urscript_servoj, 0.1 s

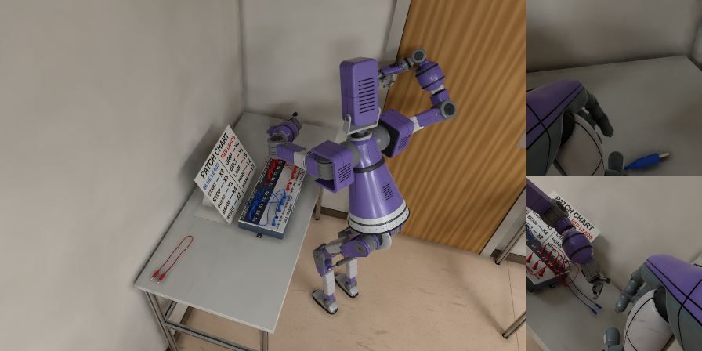R joints 117 107 -49 106 140 -90 -34, 286 -379 418, 17 21 -96, 58 77 27, 10, tips 18 29 107, 17 65 108, 7 44 74, -10 40 66. L joints 99 11 -96 72 31 -71 131, 661 -16 47, 33 -33 -88, -71 -70 0, 11, tips 17 -29 107, 18 -65 108, 7 -44 74, -10 -40 66. Torso joints 442. Base. Camera -715 1108 1466, 57 -43 -70, -60 -80 -1
servoj([2.0443, 1.8650, -0.8578, 1.8538, 2.4447, -1.5737, -0.6002]) # right
rq_move(228) # right
set_thumb([0.018, 0.029, 0.107]) # right
set_index([0.017, 0.065, 0.108]) # right
set_middle([0.007, 0.044, 0.074]) # right
set_ring([-0.010, 0.040, 0.066]) # right
servoj([1.7333, 0.1843, -1.6679, 1.2530, 0.5433, -1.2471, 2.2826]) # left
rq_move(227) # left
set_thumb([0.017, -0.029, 0.107]) # left
set_index([0.018, -0.065, 0.108]) # left
set_middle([0.007, -0.044, 0.074]) # left
set_ring([-0.010, -0.040, 0.066]) # left
set_torso([0.442])
set_base([0.000, 0.000, 0.0000])

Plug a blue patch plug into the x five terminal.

rq_move(227) # right
set_thumb([0.017, 0.029, 0.107]) # right
set_middle([0.006, 0.043, 0.074]) # right
servoj([1.7165, 0.1006, -1.6605, 1.1147, 0.5438, -1.2013, 2.2516]) # left
rq_move(226) # left
set_thumb([0.017, -0.029, 0.106]) # left
set_index([0.018, -0.065, 0.107]) # left
set_base([0.000, 0.000, -0.0001])
